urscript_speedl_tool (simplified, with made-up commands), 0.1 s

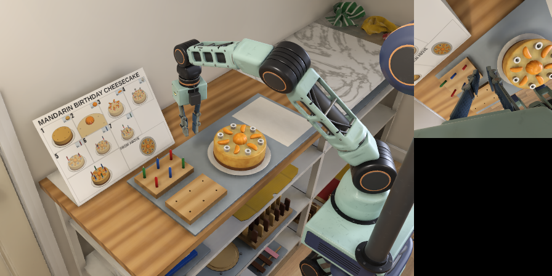R -47 867 1069, 0 100 0, 90 0 43, 22. Base. Camera 1016, 1 65 76, 100 -1 0

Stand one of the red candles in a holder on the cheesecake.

speedl(in_tool([0.015, -0.123, 0.001, -0.01, 0.00, -0.65]), a=5)
rq_move(213)
set_base([0.000, 0.000, 0.00])
